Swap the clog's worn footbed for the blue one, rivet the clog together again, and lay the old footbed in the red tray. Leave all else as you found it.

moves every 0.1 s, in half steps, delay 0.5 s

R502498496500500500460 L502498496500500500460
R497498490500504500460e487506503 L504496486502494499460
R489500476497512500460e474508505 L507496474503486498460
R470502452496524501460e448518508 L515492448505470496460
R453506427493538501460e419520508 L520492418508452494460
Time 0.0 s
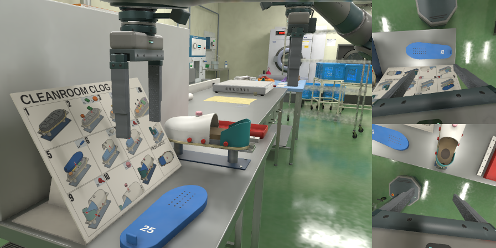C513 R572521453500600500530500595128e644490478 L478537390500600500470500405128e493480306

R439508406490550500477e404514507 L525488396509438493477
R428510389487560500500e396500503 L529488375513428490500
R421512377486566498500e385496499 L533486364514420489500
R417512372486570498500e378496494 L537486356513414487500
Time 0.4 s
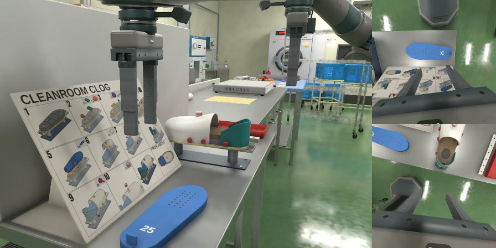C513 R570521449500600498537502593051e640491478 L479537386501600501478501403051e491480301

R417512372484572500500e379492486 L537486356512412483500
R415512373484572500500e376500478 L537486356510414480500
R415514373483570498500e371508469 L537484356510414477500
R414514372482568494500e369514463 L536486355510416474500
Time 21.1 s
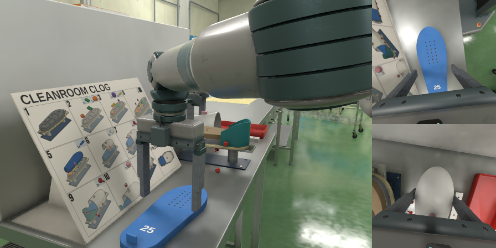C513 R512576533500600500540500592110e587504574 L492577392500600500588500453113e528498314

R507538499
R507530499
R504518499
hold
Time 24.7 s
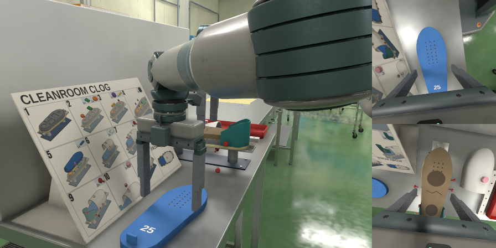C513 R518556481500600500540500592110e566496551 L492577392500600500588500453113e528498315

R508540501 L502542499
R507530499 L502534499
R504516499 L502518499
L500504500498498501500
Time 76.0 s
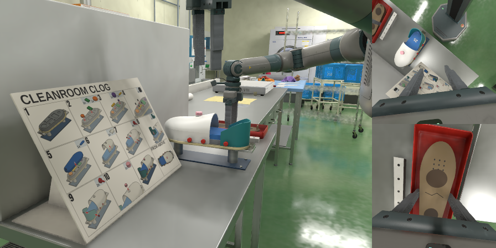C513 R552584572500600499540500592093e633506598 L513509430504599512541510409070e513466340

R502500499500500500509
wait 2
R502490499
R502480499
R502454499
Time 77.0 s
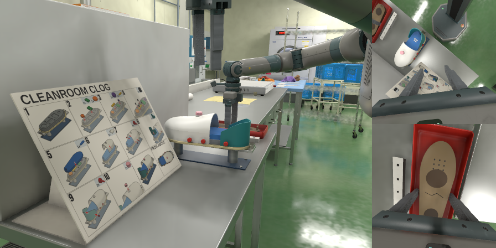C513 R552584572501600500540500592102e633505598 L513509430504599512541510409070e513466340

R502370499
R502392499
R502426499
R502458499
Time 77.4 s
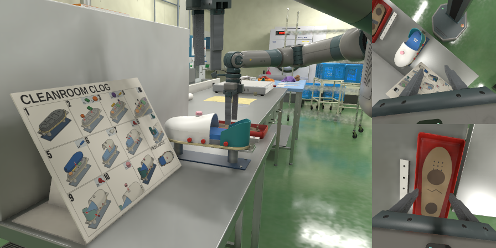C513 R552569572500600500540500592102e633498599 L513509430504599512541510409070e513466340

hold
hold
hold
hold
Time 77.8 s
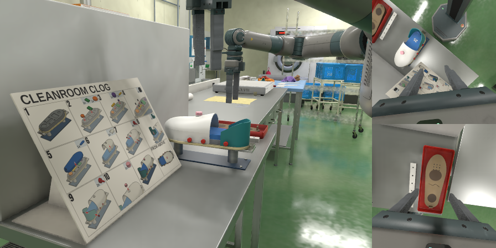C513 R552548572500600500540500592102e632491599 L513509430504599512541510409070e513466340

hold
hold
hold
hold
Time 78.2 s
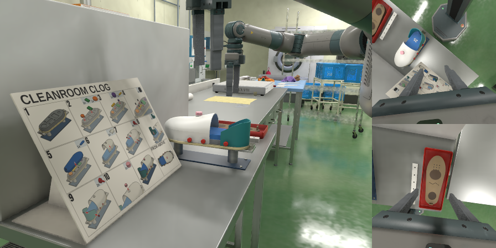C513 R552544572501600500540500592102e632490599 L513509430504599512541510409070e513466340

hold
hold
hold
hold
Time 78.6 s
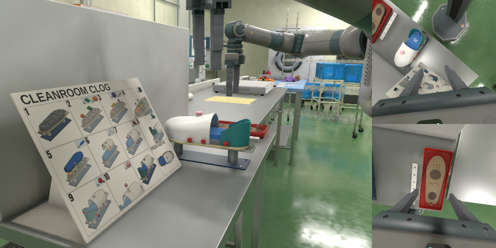C513 R552544572501600500540500592102e632490599 L513509430504599512541510409070e513466340

hold
hold
hold
hold
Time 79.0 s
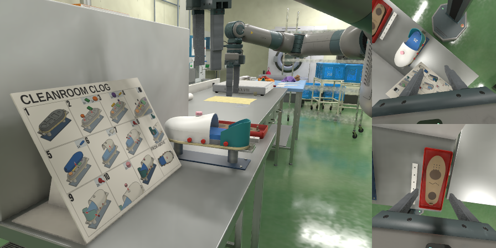C513 R552544572501600500540500592102e632490599 L513509430504599512541510409070e513466340

done
